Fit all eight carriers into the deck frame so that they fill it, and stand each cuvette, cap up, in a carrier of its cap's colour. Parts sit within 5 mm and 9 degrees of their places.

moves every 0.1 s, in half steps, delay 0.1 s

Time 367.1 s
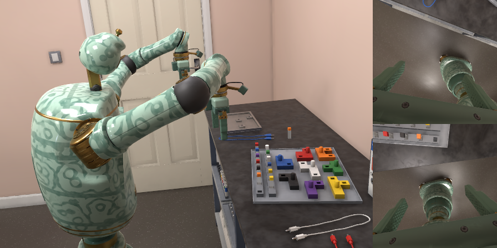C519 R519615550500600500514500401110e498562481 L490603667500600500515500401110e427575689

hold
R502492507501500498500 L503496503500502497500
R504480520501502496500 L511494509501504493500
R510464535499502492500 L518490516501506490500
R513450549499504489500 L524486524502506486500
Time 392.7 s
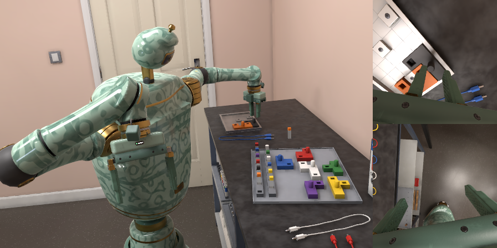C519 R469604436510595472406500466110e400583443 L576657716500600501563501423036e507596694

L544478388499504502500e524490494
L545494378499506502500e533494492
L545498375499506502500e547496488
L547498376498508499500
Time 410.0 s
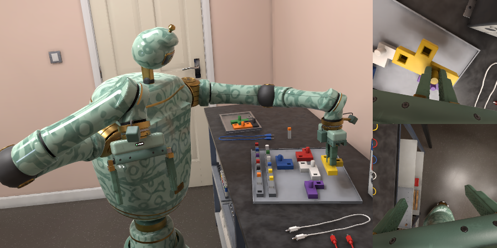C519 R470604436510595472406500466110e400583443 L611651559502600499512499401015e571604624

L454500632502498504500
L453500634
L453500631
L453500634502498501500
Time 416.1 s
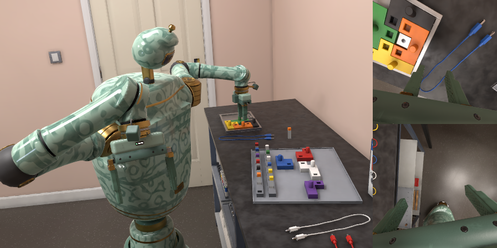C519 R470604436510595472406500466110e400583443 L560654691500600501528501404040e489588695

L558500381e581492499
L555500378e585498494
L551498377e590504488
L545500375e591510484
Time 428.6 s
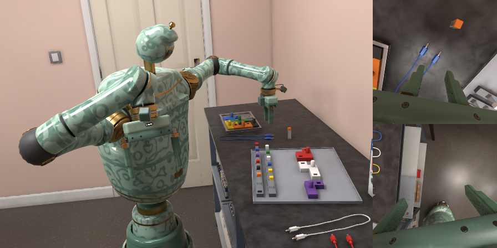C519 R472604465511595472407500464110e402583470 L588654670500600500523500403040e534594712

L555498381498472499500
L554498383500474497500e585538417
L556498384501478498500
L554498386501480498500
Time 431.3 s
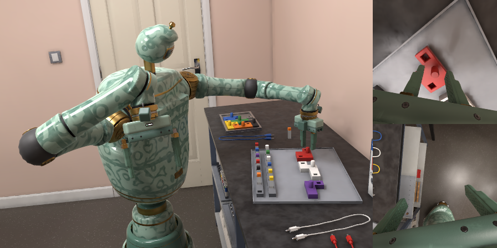C519 R472604465511595472407500464110e402583470 L614668618500600500553500415040e564612670

L499516502500500500460
hold
hold
hold
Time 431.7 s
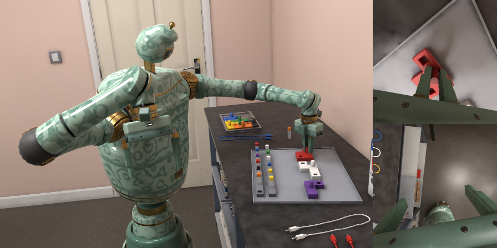C519 R472604465511595472407500464110e402583470 L613670618500600500553500415015e564613670

L500496500
L500480500
L499458502
L496432507500504497500
L490418518500510500500
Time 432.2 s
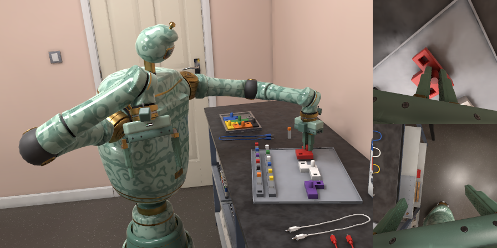C519 R472604465511595472407500464110e402583470 L613662619501600500553500415015e564609672

L477426551500524500500
L461450585502540501500
L450476610500550503500
L445492619500552503500
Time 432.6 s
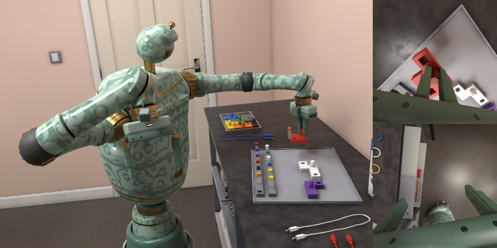C519 R472604465511595472407500464110e402583470 L608651630501600500534500406015e558604687

L445498622500552503500
L445500619502550501500
L443500620502546501500
L445500619499544502500
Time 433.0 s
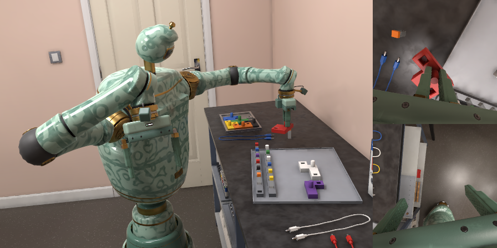C519 R472604465511595472407500464110e402583470 L596651655501600500499500400015e541598707

L445500622499542502500
L445500622502540501500
L446500620502536501500e404454544
L447500619500534500500e406466535
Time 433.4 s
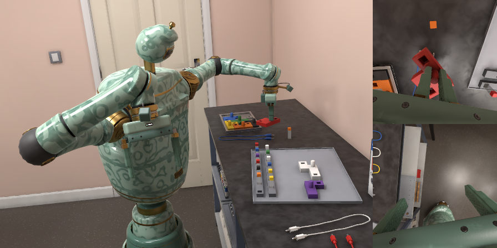C519 R472604465511595472407500464110e402583470 L585651680500600500469500405015e521587718

L447498619500532500500e407476528
L447498619503530500500e414482520
L447498619502528501500e419488514
L447498619500526500500e424498511
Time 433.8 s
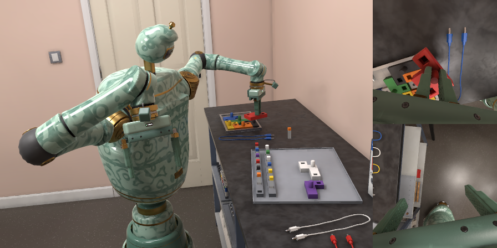C519 R472604465511595472407500464110e402583470 L573651704500600500449500414015e503583723

L447500619500524500500e430506508
L449500617503522500500e441510504
L449498617503520500500e448512502
L449498617503516500500e456518502
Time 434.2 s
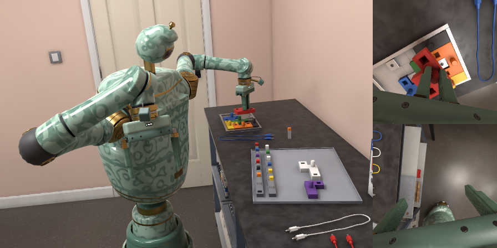C519 R472604465511595472407500464110e402583470 L562651729500600500435500424015e490585724

L450498616503512500500
L454500608503510500500
L461506591503508500500
L470514572501506498500
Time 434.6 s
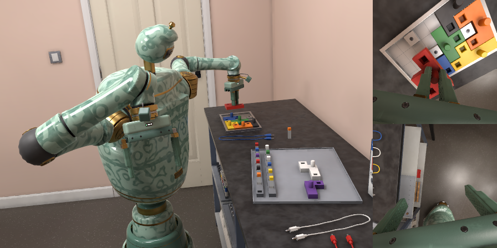C519 R472604465511595472407500464110e402583470 L551651752500600500429500430015e485589724

L485524542
L497528516
L502520501502500501500
L501510498e500514500
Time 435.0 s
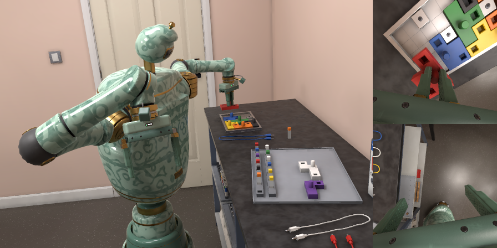C519 R472604465511595472407500464110e402583470 L548657759500600500427500431015e485592725

Le500508500
hold
hold
hold
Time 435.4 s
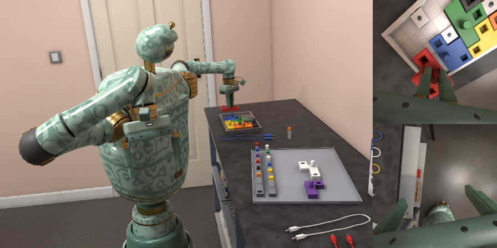C519 R472604465511595472407500464110e402583470 L548657759500600500427500431015e485593725

hold
hold
L500498497
hold
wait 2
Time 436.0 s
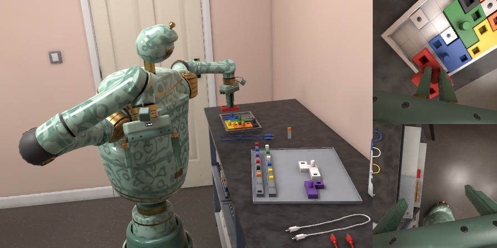C519 R472604465511595472407500464110e402583470 L548657759500600501427500431015e485593725

L502506504
L502512507500502500500
L502520504
L502526501
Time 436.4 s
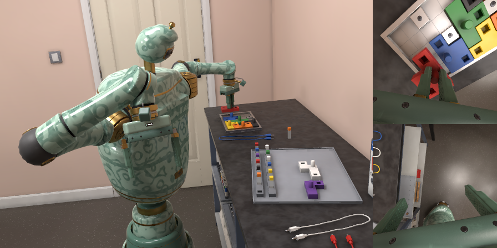C519 R472604465511595472407500464110e402583470 L548660760500600500427500432015e486594725

L500530500
L500528500
L501520498
L503512497
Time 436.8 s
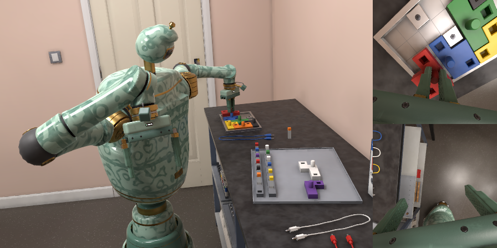C519 R472604465511595472407500464110e402583470 L548666760500600500427500432015e487597725

L504508495
L501510496
L498516499
L494514500
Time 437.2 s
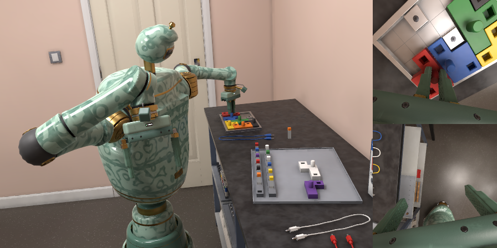C519 R472604465511595472407500464110e402583470 L549668759500600500427500432015e487597725

hold
L497502500
hold
hold
